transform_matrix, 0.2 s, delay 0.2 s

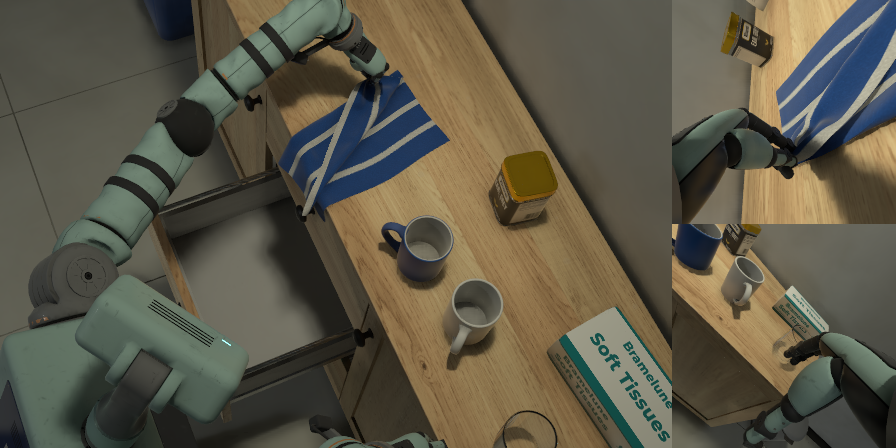R 468 -161 952, 0 0 -100, 100 0 0, 81, tips 13 -10 103, 18 89 104, 3 90 105. L 729 475 849, 21 23 -95, -61 79 5, 0, tips 12 -40 104, 20 -48 107, 4 -30 101. Camera 208 -305 2200, 23 36 -90, 91 -40 8
right matrix: 0.000 1.000 0.000 0.468 1.000 0.000 -0.001 -0.161 -0.001 0.000 -1.000 0.952; gripper: 0.081; thumb: 0.013 -0.010 0.103; index: 0.018 0.089 0.104; middle: 0.003 0.090 0.105
left matrix: -0.761 -0.614 0.211 0.729 -0.572 0.788 0.227 0.475 -0.306 0.052 -0.951 0.849; gripper: 0.000; thumb: 0.012 -0.040 0.104; index: 0.020 -0.048 0.107; middle: 0.004 -0.030 0.101

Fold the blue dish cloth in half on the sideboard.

right matrix: -0.001 1.000 -0.001 0.469 1.000 0.001 -0.001 -0.161 -0.001 -0.001 -1.000 0.951
left matrix: -0.830 -0.492 0.262 0.738 -0.404 0.855 0.324 0.450 -0.383 0.163 -0.909 0.889; thumb: 0.015 -0.057 0.098; index: 0.017 -0.032 0.101; middle: 0.004 -0.032 0.102
